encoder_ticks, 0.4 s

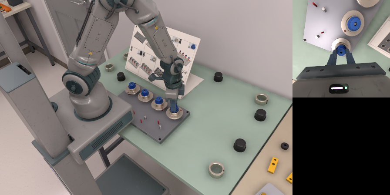R joints 63 28 24 136 -32 21 -132, 314 -229 82, 0 1 -100, 87 50 0, 28. Torso joints 612. Base. Camera -251 -729 850, 47 56 -68, 68 -72 -12
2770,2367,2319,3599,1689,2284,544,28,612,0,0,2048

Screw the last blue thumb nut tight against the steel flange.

2636,2349,2169,3597,1884,2262,988,0,612,0,0,2048
